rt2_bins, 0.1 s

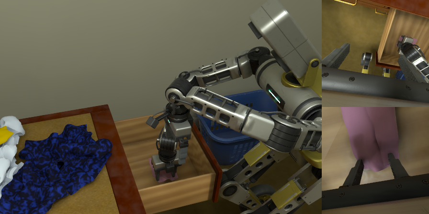R 467 -96 566, -1 -10 -99, -100 -1 1, 56. L 518 116 940, 0 0 -100, 0 -100 0, 110. Camera 853 943 1802, -25 -74 -62, -95 31 3

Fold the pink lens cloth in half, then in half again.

0 130 128 128 127 128 128 134 128 128 128 128 128 128 0
